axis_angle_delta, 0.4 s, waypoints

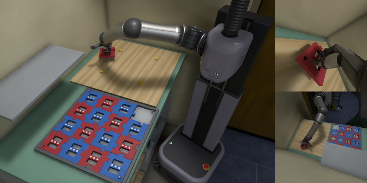R 147 -667 886, -13 -5 -99, -66 -74 12, 11, tips 14 33 105, 19 57 107, 3 56 107, -8 34 54. Base. Camera 926 250 1655, -55 -47 -69, -65 76 0

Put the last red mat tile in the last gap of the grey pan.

position: 5.7 6.3 0.2; rotation: 0.00 -0.01 1.00 31.0; gripper: 0.0; thumb: 0.0 1.2 -0.4; index: 0.0 -0.7 -0.1; middle: 0.0 -0.7 -0.2; ring: 0.0 0.0 -0.1
base: 0.0 0.0 0.0
